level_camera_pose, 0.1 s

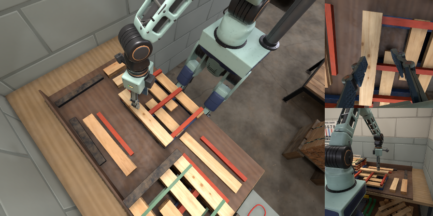R -37 581 308, 1 100 0, 43 -1 90, 59. Base. Camera 1535, 8 91 42, 100 -8 0
R491645327501600500543499590059 B500500500

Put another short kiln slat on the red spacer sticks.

R488645334501600500529499596059
